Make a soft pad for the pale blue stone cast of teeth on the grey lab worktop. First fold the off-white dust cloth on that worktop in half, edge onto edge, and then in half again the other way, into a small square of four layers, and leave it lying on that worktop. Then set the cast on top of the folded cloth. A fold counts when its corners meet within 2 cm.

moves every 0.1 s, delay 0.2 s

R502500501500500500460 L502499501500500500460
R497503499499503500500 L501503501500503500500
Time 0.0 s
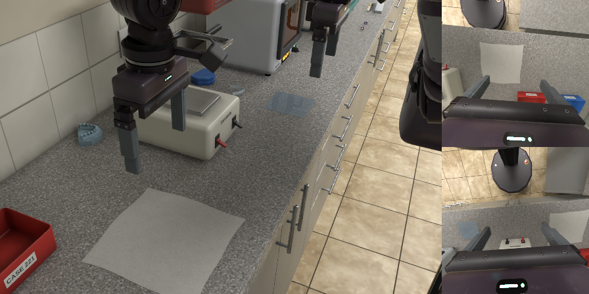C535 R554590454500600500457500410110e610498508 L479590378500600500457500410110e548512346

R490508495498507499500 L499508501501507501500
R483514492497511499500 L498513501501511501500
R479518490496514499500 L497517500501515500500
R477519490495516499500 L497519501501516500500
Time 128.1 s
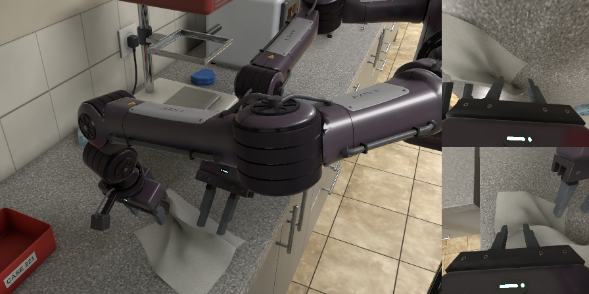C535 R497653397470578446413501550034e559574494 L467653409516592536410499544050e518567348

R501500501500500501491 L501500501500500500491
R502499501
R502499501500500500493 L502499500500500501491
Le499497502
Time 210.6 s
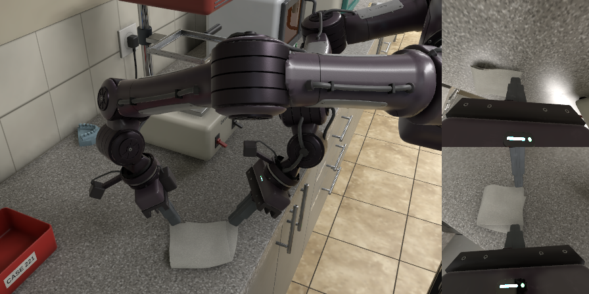C535 R508655408439579491485500599000e561586488 L480656408539592507482500598000e512556368

hold
hold
R502502501 L503503500
R502506501499501500500 L503506500501500499500
R501507501 L502508500
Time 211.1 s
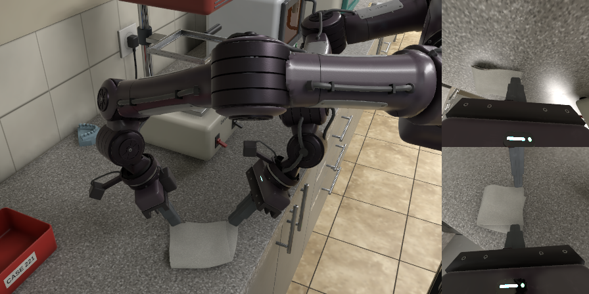C535 R508656408439579491485500599000e561586488 L480656407539592507482500598000e512556368

R501506500 L502507501500500500500
R502504500
L502500500
hold
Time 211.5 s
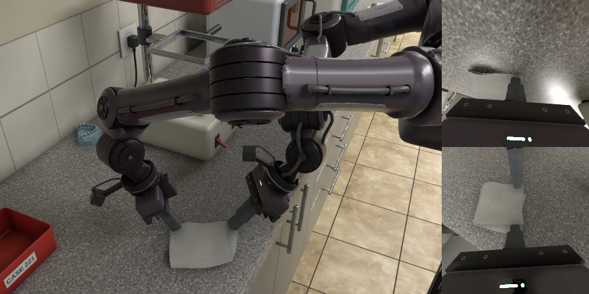C535 R508659408439579491486500599000e562587488 L481659407540591508482500598000e511558369

hold
R501499501
hold
R501500501 L502500501
R502501500 L502502501
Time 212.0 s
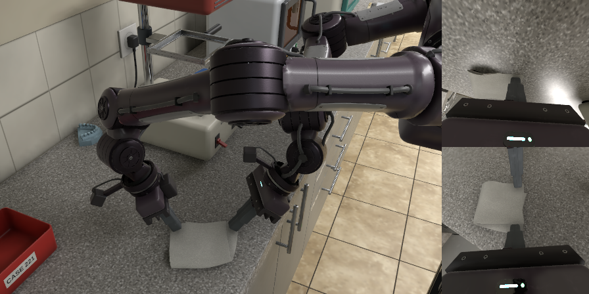C535 R508659408439579491486500599000e562587488 L480659407540591508482500598000e511558369

R502502500 L502502500
R502503501 L502502500
hold
hold
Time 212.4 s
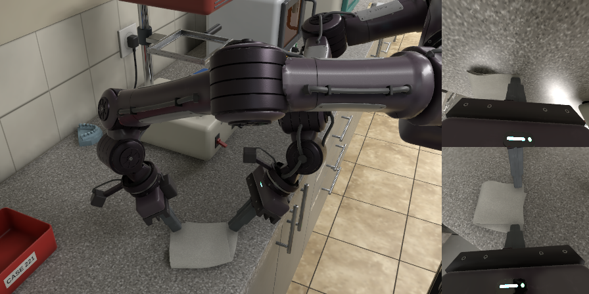C535 R508659408439579491486500599000e562587488 L481660407540591508482500598000e511559369

L504503501500501500500
R501502501 L508502501500503500500
L512502502500504500500
L514502502500505500500
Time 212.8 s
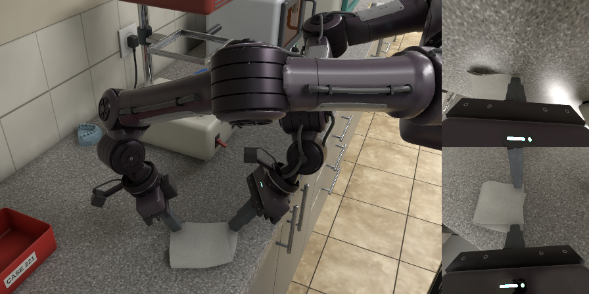C535 R508659408439578491486501599000e562587488 L481660408540591507483499599000e511559369

L513502502500505500500
L513502502500504499500
L511502502500503499500
hold
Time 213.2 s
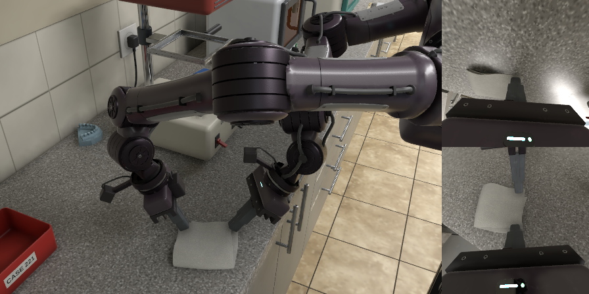C535 R508659408439579491486501599000e562587488 L485660409540591505490499599000e512558368

hold
hold
hold
L500492500
L497483499
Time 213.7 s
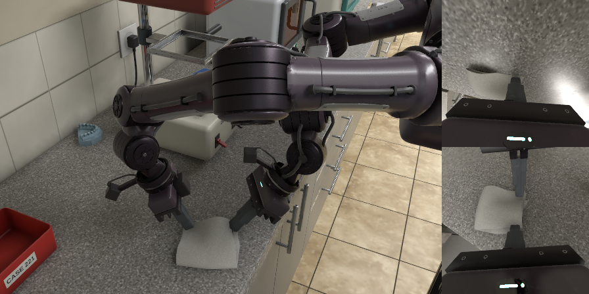C535 R508659408439579491486501599000e562587488 L487660409541591504492499600000e512558367

L495481500500495500500
R502501501 L497486500500489499500
R503493501 L497491500501485499500
R505485501500499500500 L498494500501483499500
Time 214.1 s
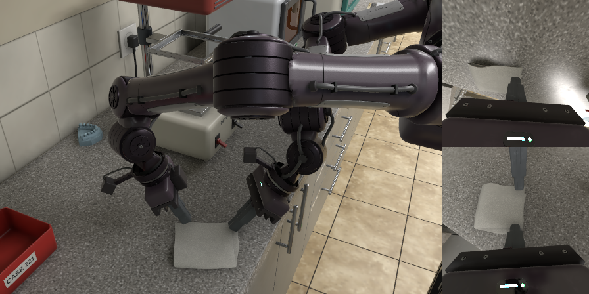C535 R508659408439579491486501599000e562587488 L485654409541591506487500599000e512555365

R506483501501495500500 L499495500501483499500
R505487502501490500500 L499496500501482499500
R504491503501486499500 L499496501502482499500
R503494503501483499500 L499497501502482499500
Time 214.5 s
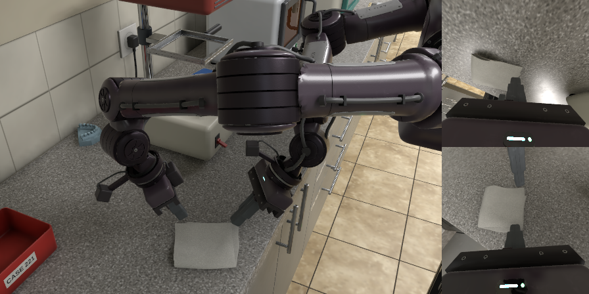C535 R510654408440579488480500598000e561584492 L483652408540590518462498593000e515557357

R503495502501482499500 L499498500501482499500
R503496502502481499500 L499498500501483499500
R503496502502481499500 L499497500501483499500
R503497502501482499500 L500497500501482499500
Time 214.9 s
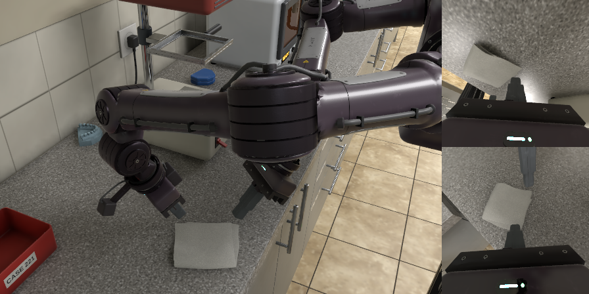C535 R511652409446580475456498590000e561579501 L482651408534589530438498578000e518560348

R503497502501482498500 L500497500501482499500
R503497502501481498500 L499497501502482499500
R502497502501482499500 L498498501502483499500
R502498502501482499500 L499497500501483499500
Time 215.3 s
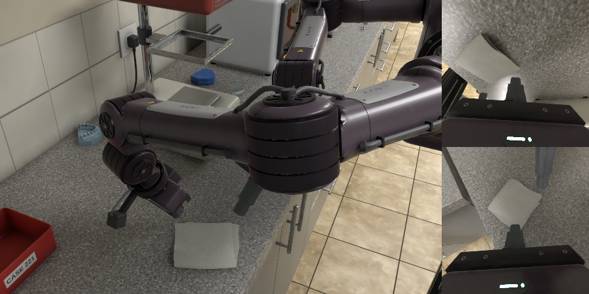C535 R511651410457582463432497574000e562574506 L481650408526588540419498559000e523563340

R503497502502482499500 L499497500501482499500
R503497502502482499500 L499497501502482499500
R503497502501481499500 L499497500502482499500
R503498502501481499500 L499498500501483499500
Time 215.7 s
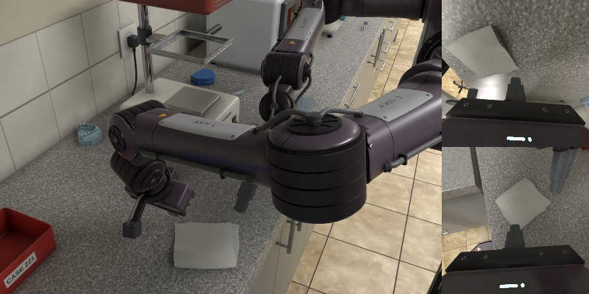C535 R512650410470584455415497552000e562571508 L480649408516587548406498535000e529565333

R503497503502482499500 L499497501501483499500
R502497502502482498500 L499498501501483499500
R503497502501482498500 L499497500501486499500
R503497502501483499500 L500498500501491499500
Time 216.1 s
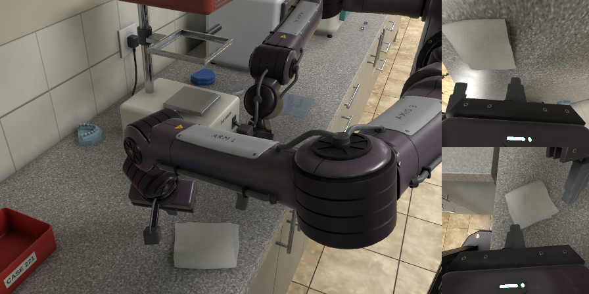C535 R513649411485585450403498526000e562567506 L479648408504585552400499508000e534566327

R502498502501486499500 L501499501501495500500
R502499502501490499500
R502499501501495500500
hold
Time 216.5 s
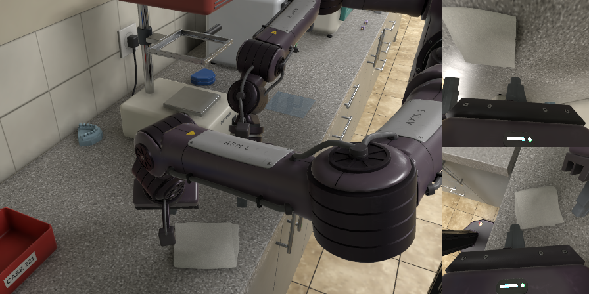C535 R513648412499586450400500502000e560564502 L478648408498585553400500496000e536566326

hold
hold
hold
R502508496 L502507503
R502516491 L503516505499500500500
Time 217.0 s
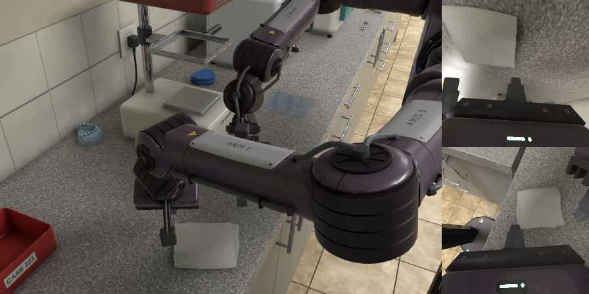C535 R513648412500587450400500499000e560563502 L478648408498585553400500496000e536566326

R502518490 L503518506
R500516492 L503515505e494499507
R502509495 L503509503
L502501502500500501500
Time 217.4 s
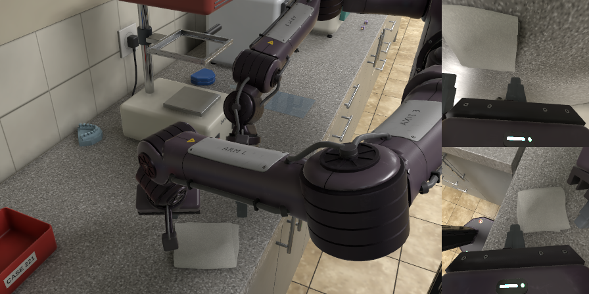C535 R513655408500587450400500499000e559568497 L479654410498585553400501496000e534567328

R502499501
hold
R501500501 L501500500
R501505500 L501505500
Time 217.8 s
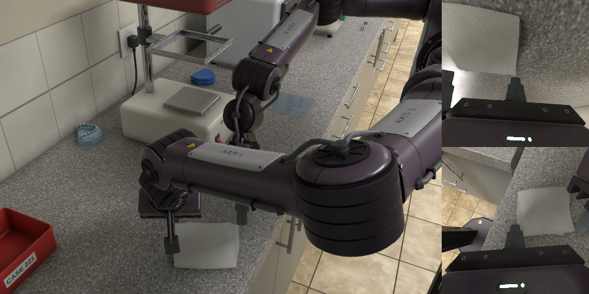C535 R513656407500587450400500500000e559568497 L479656411498585553400500496000e533567328

R502509500499499500500 L501509501
R502506501
R501501501500500500500 L502501500
hold
